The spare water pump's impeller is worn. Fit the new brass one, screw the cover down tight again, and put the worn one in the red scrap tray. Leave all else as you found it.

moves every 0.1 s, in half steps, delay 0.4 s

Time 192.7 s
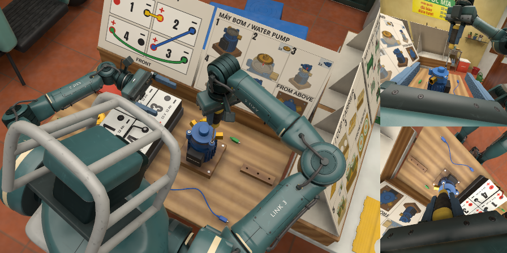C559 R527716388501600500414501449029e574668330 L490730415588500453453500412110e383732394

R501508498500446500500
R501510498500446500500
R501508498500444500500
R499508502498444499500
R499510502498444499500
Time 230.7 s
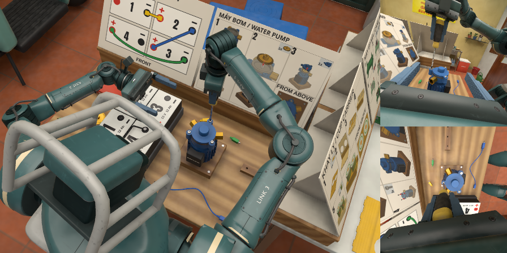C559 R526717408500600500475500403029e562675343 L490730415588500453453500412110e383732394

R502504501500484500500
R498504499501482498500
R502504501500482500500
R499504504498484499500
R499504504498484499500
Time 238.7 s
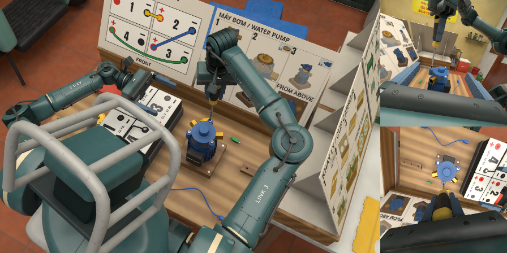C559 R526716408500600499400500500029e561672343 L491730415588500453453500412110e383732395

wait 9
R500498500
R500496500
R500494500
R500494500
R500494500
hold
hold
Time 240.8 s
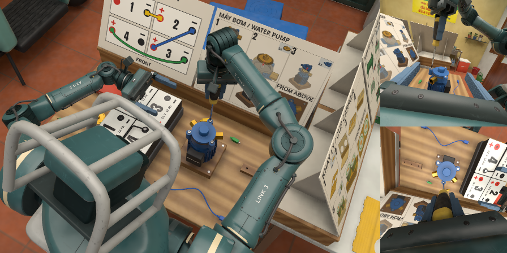C559 R526715408500600499400500500029e561671343 L491730415588500453453500412110e383732395

R500500500500562500500
R501500498500530500500
hold
hold
hold
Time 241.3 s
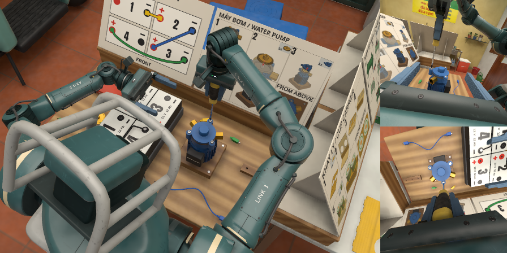C559 R526715408499600499415500552029e561670342 L491730415588500453453500412110e383732395

hold
R500502500
R500504500
R500506500
R500506500
R500504500
R502504501
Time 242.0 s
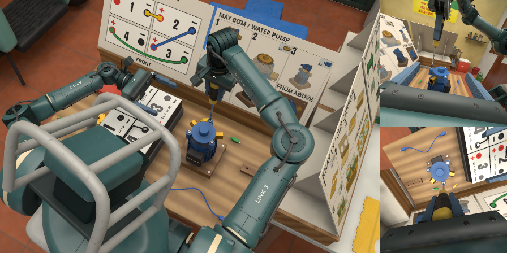C559 R526715408499600499417500555029e561670342 L491730415588500453453500412110e383732394

R500506500
R500506500
hold
hold
hold
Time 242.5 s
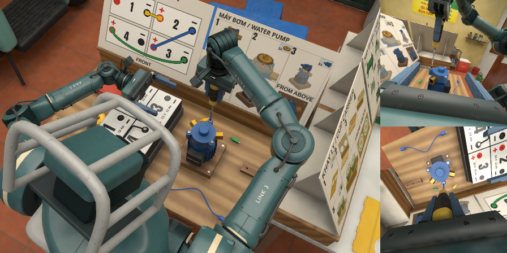C559 R526717408499600500417500555029e562671342 L491730415588500453453500412110e383732395

hold
hold
hold
hold
hold
hold
R500504500
hold
hold
hold
hold
R500506500
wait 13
R499508502
hold
R500510500500492500500
R500510500500478500500
R500510500500468500500
R500510500500464500500
R500510500500464500500
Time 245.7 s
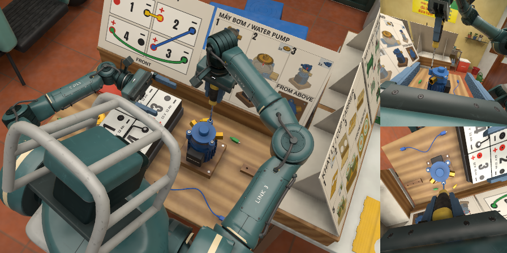C559 R526717408500600499416500555029e562671342 L490730415588500453453500412110e383732394

R501510502498464501500
R501510502498464501500
R500510500500464500500
R500510500500464500500
R500510500500462500500
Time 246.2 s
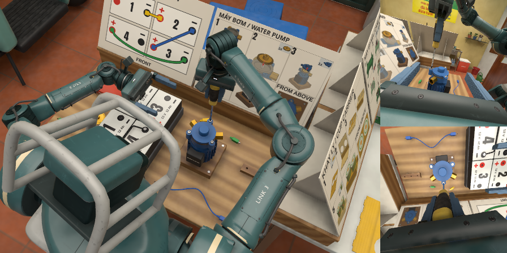C559 R526717408500600500405500531029e562671342 L490730415588500453453500412110e383732394

R500510500500464500500
R500510500500464500500
R500510500500464500500
R500510500500462500500
R500510500500464500500
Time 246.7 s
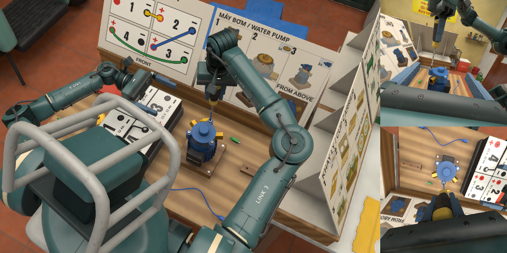C559 R526717408500600499400500499029e562672343 L490730415588500453453500412110e383732394

R503510503498464501500
R503510503498464501500
R500510500500464500500
R498510499501462498500
R500510500500462500500
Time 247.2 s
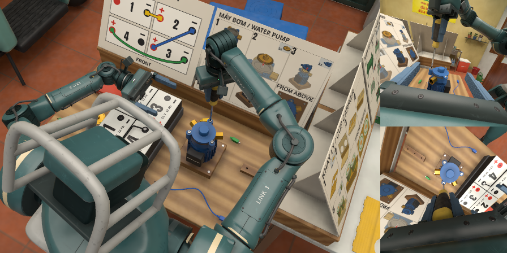C559 R526717408500600500406500467029e562673343 L490730415588500453453500412110e383732394

R500510500500464500500
R500510500500464500500
R500510500500464500500
R499512502498464499500
R499510502498464499500
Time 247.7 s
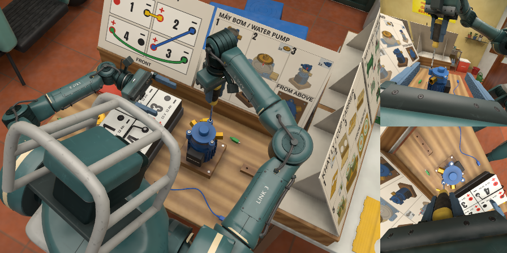C559 R526717408500600500422500438029e562674343 L490730415588500453453500412110e383732394

R504510501499462502500
R504510501499462502500
R500510500500464500500
R498510499501464498500
R502510501500464500500
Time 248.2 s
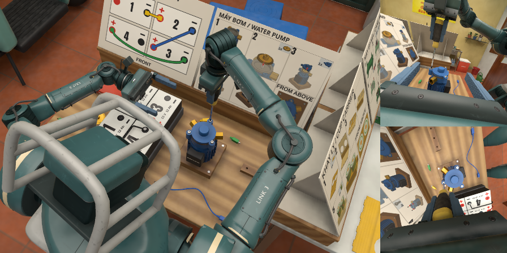C559 R526717408501600500446500416029e562675344 L490730415588500453453500412110e383732394

R499510502498464499500
R499510502498464499500
R502510501500464500500
R500510500500464500500
R500510500500462500500
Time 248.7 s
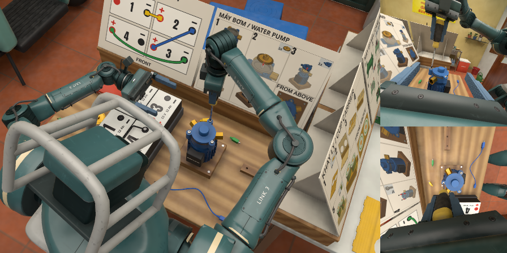C559 R526717408500600500476501403029e562676343 L490730415588500453453500412110e383732394

R502510501500462500500
R500510500500464500500
R502510501500464500500
R499510502498464499500
R499512502498464499500
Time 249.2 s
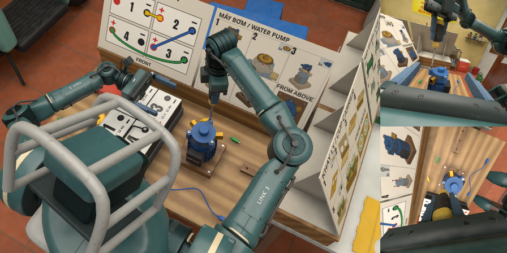C559 R526717408501600500509500400029e562676344 L490730415588500453453500412110e383732395

R501510498500462500500
R501510498500464500500
R501510498500464500500
R499510502498464499500
R499510502498462499500
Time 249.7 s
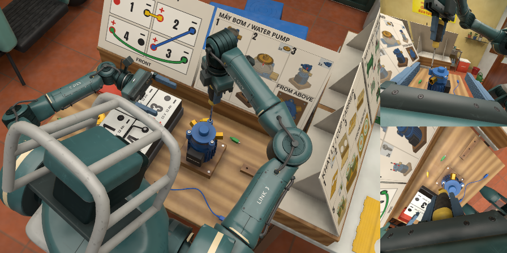C559 R526717408501600500541500409029e562677344 L490730415588500453453500412110e383732394

R499510502498462499500
R501510498500464500500
R504510499499464502500
R503510503498464501500
R501510502498464499500
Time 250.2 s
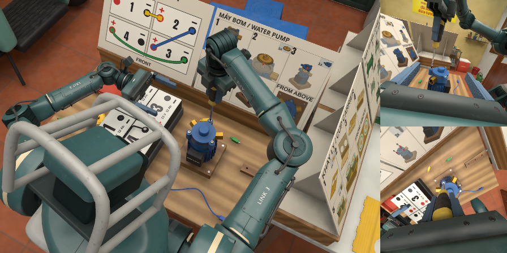C559 R526717408501600501571500429029e562678344 L490730415588500453453500412110e383732395

R499510498501462498500
R502510501500462500500
R499510502498464499500
R501512502498464499500
R502510501500464500500
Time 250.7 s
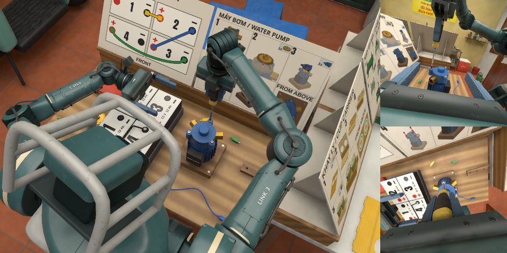C559 R526717408500600501590501456029e563678344 L490730415588500453453500412110e383732395

R500510500500464500500
R499504498501474498500
R501500498500490500500
R501498498500504500500
R499498502498510499500
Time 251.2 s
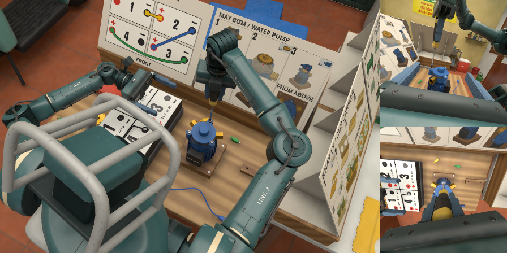C559 R526717408499600501599501487029e563679344 L490730415588500453453500412110e383732394

R499498502
R500496500
R501494498
R500494500
hold
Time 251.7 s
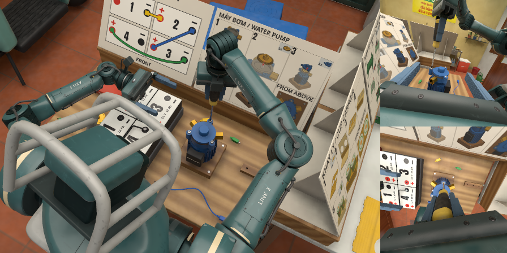C559 R526716408500600500600500491029e562679344 L491730415588500453453500412110e383732395

hold
hold
hold
hold
hold
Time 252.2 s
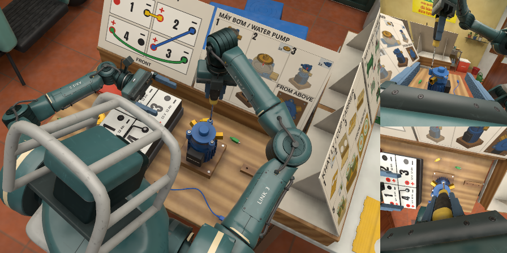C559 R526715408500600500600500491029e562678344 L491730415588500453453500412110e383732395

R500498500
R500498500500506500500
R500498500500538500500
R500500500500572500500
R500500500500588500500
R500500500500592500500
R500500500500592500500
R502500501500592500500
R502498501500592500500
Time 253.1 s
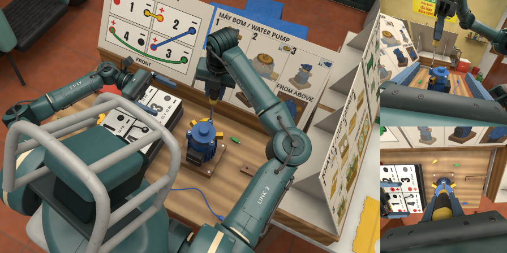C559 R526715408500600500593500464029e562678344 L491730415588500453453500412110e383732395

R501498498500594500500
R501500498500592500500
R500500500500592500500
R500500500500592500500
R500500500500592500500
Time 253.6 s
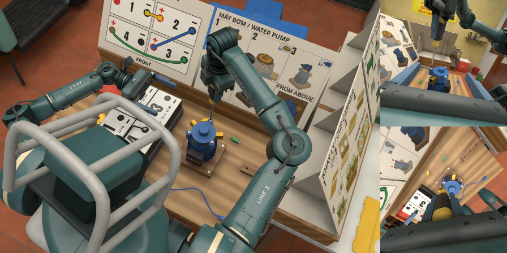C559 R526715408500600500527500404029e562676344 L491730415588500453453500412110e383732395

R500500500500594500500
R500498500500594500500
R501498498500592500500
R501500498500592500500
R501500498500592500500
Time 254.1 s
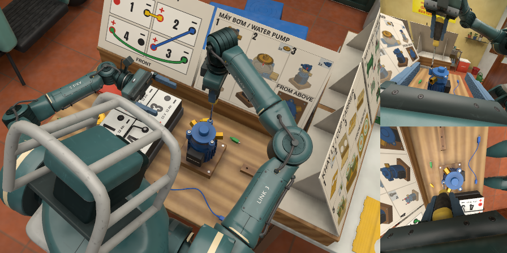C559 R526715408500600500453500412029e562675344 L491730415588500453453500412110e383732395

R500500500500592500500e497486497
R498500499500594500500
R498498501498592499500
R499498502498592499500
R500500500500592500500
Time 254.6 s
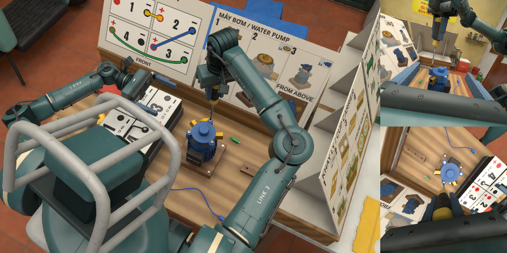C559 R527715408500600500401500487029e562673343 L491730415588500453453500412110e383732395

R500500500500592500500
R500498500500592500500
R500500500500592500500
R500500500500592500500
R501500498500594500500
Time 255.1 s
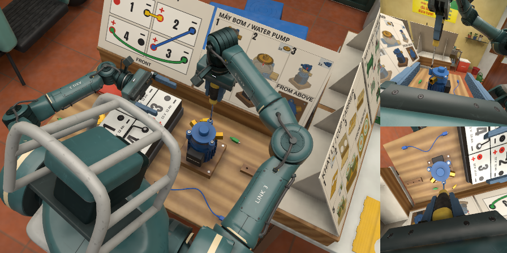C559 R526715408499600499419500559029e561671342 L491730415588500453453500412110e383733395

R501498498500588500500
R500498500500554500500
R500500500500520500500
hold
hold
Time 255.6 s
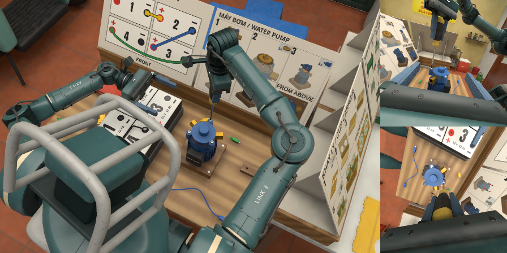C559 R526715408499600500492500600029e561669342 L491730415588500453453500412110e383733395

hold
hold
hold
hold
R498500501
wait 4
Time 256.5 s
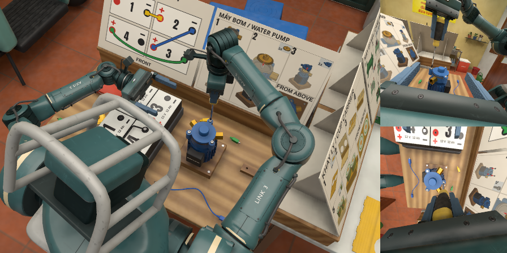C559 R526715408499600500516500599029e561668341 L491730415588500453453500412110e383733395

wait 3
R500502500
R500504500
R501506498
R501506498
R500506500
R500506500
hold
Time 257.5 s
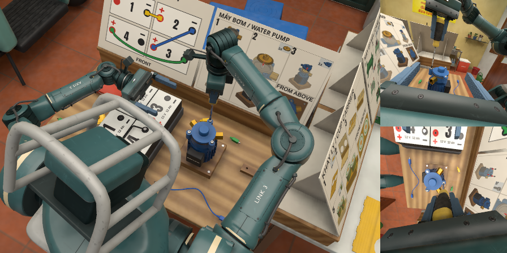C559 R526716408499600500516500599029e561668342 L491730415588500453453500412110e383733395

R500506500
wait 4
R500508500
hold
hold
R501510502498488501500
R501510502498464501500
R500510500500448500500
R500510500500442500500
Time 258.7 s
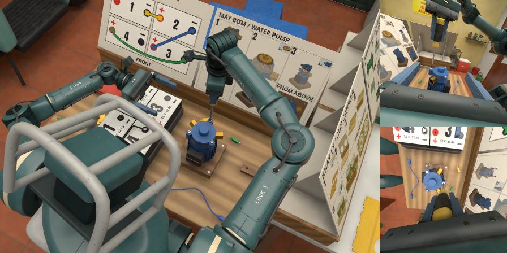C559 R526717408499600501516499599029e561669341 L490730415588500453453500412110e383733395

R500510500500440500500
R500508500500440500500
R500510500500440500500
R502510501499440502500
R502510501499440502500
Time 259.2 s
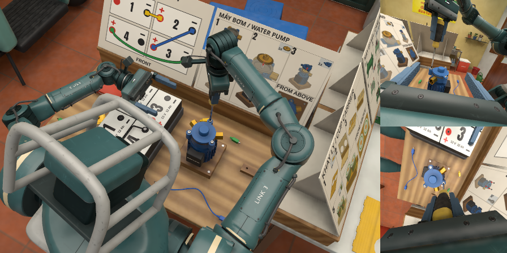C559 R526717408499600500484500599029e561670342 L490730415588500453453500412110e383733395

R500510500500440500500
R499508502498440499500
R499510502498440499500
R500510500500440500500
R500510500500440500500
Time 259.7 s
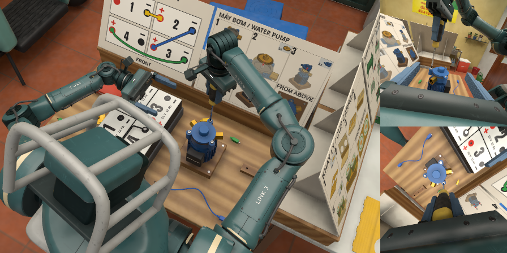C559 R526716408499600500431499572029e562672342 L490730415588500453453500412110e383733395

R504510501499440502500
R501510498500440500500
R500510500500440500500
R499510502498440499500
R499510502498440499500
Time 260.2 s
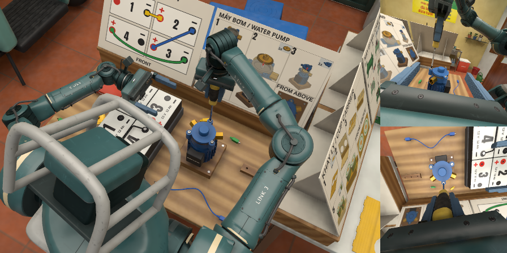C559 R526716408500600500405500532029e562673343 L490730415588500453453500412110e383733395

R500510500500438500500
R500510500500440500500
R504510501499440502500
R500510500500440500500
R500510500500440500500
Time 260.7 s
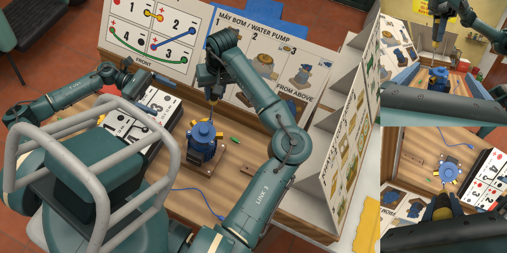C559 R526716408500600499402500478029e562674343 L490730415588500453453500412110e383733395

R499510502498440499500
R499510502498440499500
R500510500500440500500
R500510500500440500500
R504510501499440502500
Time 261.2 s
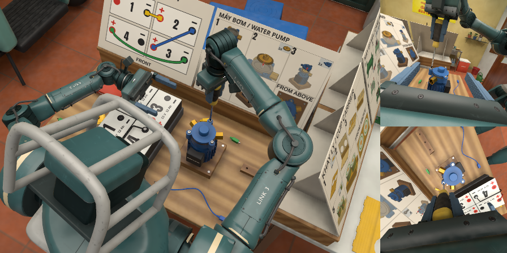C559 R526716408501600500428501431029e562676343 L490730415588500453453500412110e383733395

R501510502498440501500
R500510500500440500500
R500510500500440500500
R500510500500440500500
R499510502498440499500
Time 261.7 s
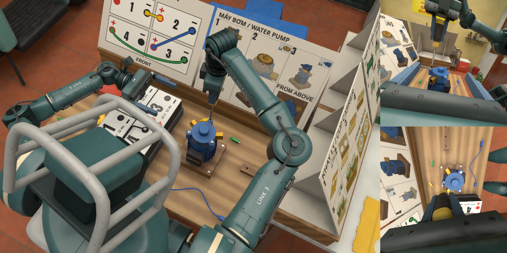C559 R526716408500600500479500402029e562677344 L490730415588500453453500412110e383733395

R499510502498440499500
R501510498500440500500
R500510500500440500500
R501510502498438501500
R499510502498440499500
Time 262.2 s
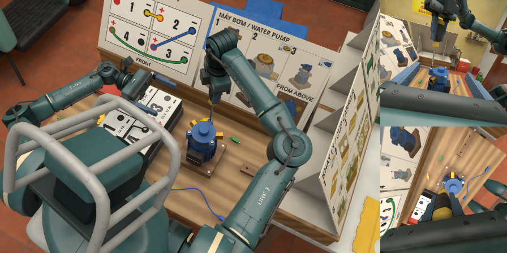C559 R526716408501600501528501404029e562678344 L490730415588500453453500412110e383733395

R500510500500440500500
R500510500500440500500
R504510501499440502500
R501510498500440500500
R500510500500440500500
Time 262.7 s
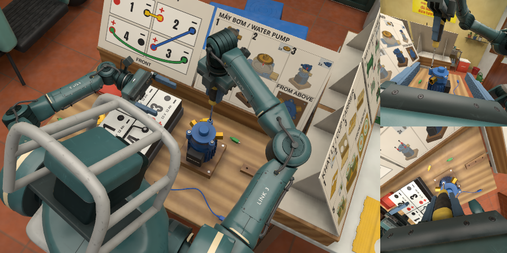C559 R526716408500600501574500432029e562679344 L490730415588500453453500412110e383733395

R499504502498456499500
R501498502
R501498498500500500500
R501498498500508500500
R501496498500508500500
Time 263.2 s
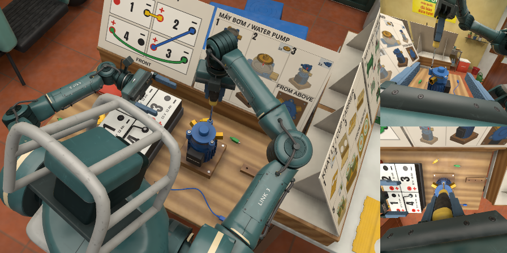C559 R526716408500600502598501480029e563680344 L490730415588500453453500412110e383733395

hold
R500494500
R500494500
hold
R500498500
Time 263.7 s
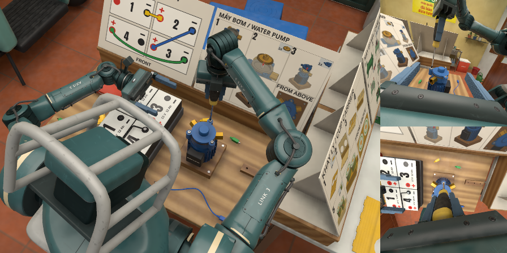C559 R526716408499600501599501484029e563679344 L491730415588500453453500412110e383733395

hold
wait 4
Re499490498
R500500500500520500500e499480496
R500498500500556500500
R501498498500582500500
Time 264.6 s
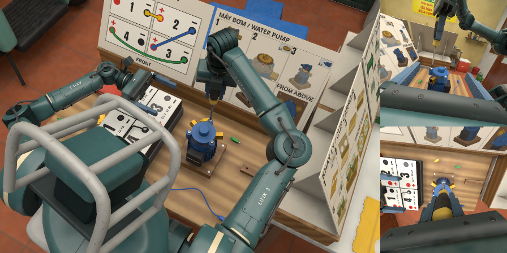C559 R526715408500600501599501484029e562679344 L491730415588500453453500412110e383733395

R500500500500592500500
R500500500500592500500
R498500499500592500500
R498500499500592500500
R502500501499592502500
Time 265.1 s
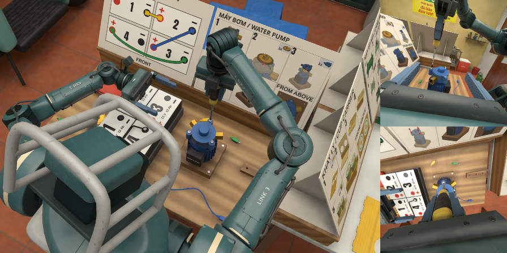C559 R526715408500600501587500451029e562676343 L491730415588500453453500412110e383733395

R502500501499592502500e499488498
R501500498500594500500
R500498500500594500500
R500498500500592500500
R500500500500592500500
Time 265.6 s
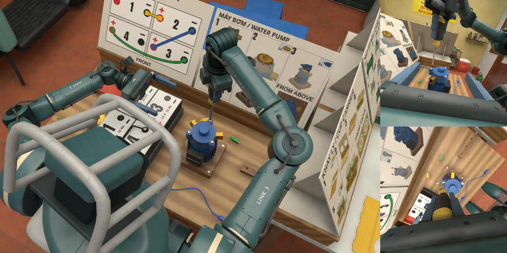C559 R526715408500600500521500402029e562675343 L491730415588500453453500412110e383733395

R499500498500592500500
R498500499500592500500
R500498500500592500500
R500498500500592500500
R499500502498594499500
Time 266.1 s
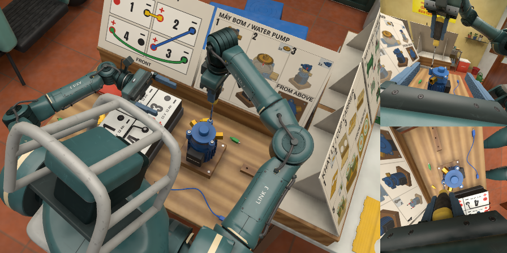C559 R526715408500600500439500420029e562672343 L491730415588500453453500412110e383733395

R499500502498592499500
R500500500500592500500e497484495
R500500500500592500500
R500500500500594500500
R500500500500592500500
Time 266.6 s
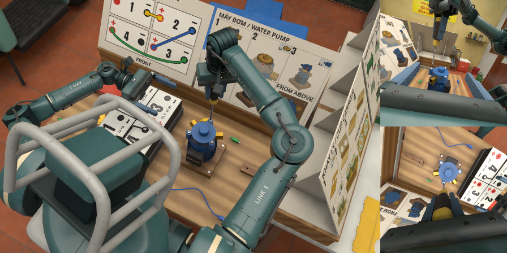C559 R526715408500600499400500502029e561670342 L491730415588500453453500412110e383733395

R500498500500592500500
R500498500500592500500
R500500500500594500500
R500500500500592500500
R501500498500592500500
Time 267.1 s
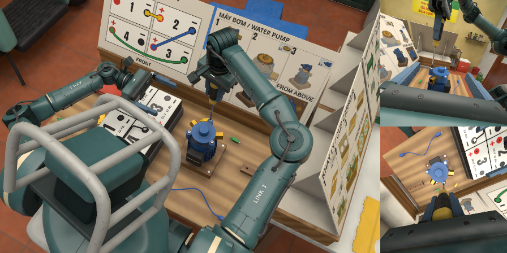C559 R526715408499600499436500576029e560666341 L491730415588500453453500412110e383733395

R501500498500572500500
R498498499500536500500
hold
R500500500
hold
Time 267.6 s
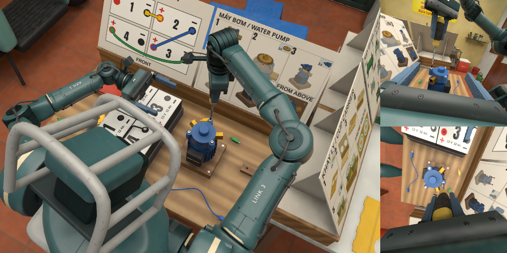C559 R526715408499600500507500600029e560664340 L491730415588500453453500412110e383733395

hold
hold
hold
R499498502
hold
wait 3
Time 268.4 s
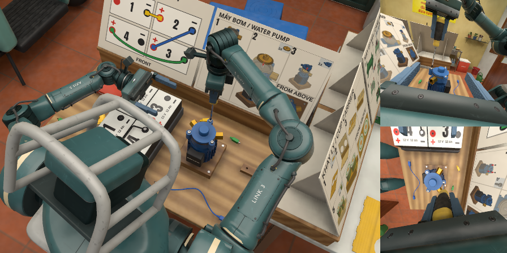C559 R526715408499600500523500597029e559663340 L491730415588500453453500412110e383733395

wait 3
R500502500
R500504500
R500504500
R500504500
R500506500
R500506500
R500506500
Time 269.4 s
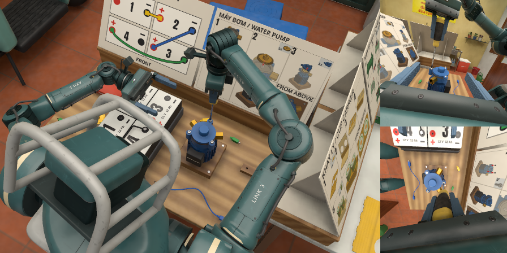C559 R526716408499600500522500597029e559663340 L491730415588500453453500412110e383733395

hold
hold
hold
hold
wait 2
R500506500
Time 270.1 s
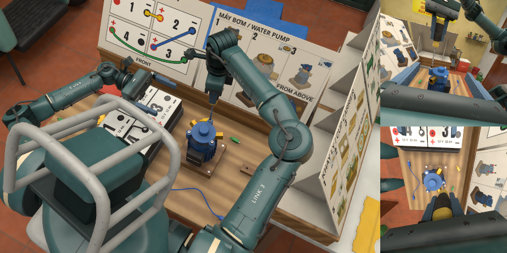C559 R526716408499600500522500597029e559664340 L490730415588500453453500412110e383733395

R500508500
hold
R500510500500488500500
R500510500500466500500
R501510502498448501500
R503510503498440501500
R500510500500440500500
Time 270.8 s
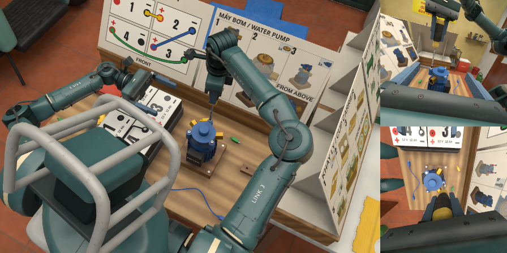C559 R526716408499600501523500597029e560664340 L490730415588500453453500412110e383733395

R500510500500440500500
R500510500500440500500
R500510500500440500500
R500510500500440500500
R500510500500440500500
